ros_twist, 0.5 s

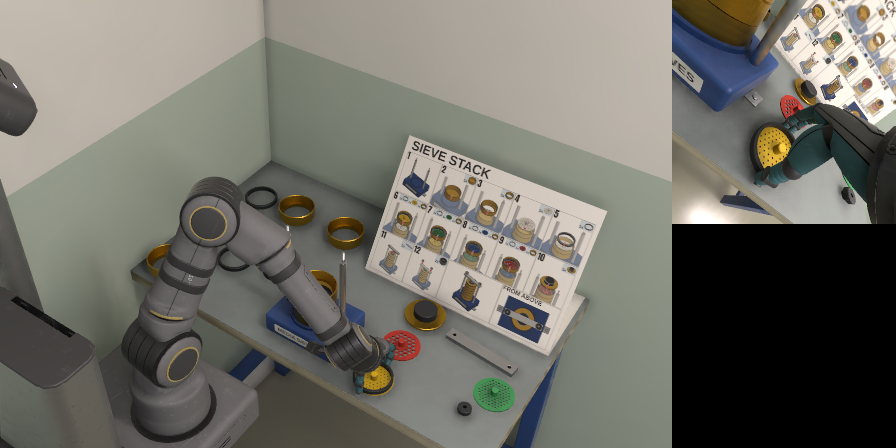R 332 -243 14, 1 0 -100, 100 -1 1, 69, tips 13 -3 104, 18 79 106, 4 80 105. Base. Camera -506 -713 1207, 63 42 -65, 56 -83 1

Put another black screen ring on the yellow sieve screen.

twist: {linear: {x: -0.002, y: -0.001, z: 0.001}, angular: {x: 0.00, y: 0.00, z: 0.00}}
gripper: {position: 0.081}
thumb: {thumb_x: -0.002, thumb_y: -0.060, thumb_z: -0.003}
index: {index_x: 0.004, index_y: 0.045, index_z: -0.001}
middle: {middle_x: -0.002, middle_y: 0.033, middle_z: 0.000}
cmd_vel: {linear: {x: 0.000, y: 0.000}, angular: {z: 0.000}}
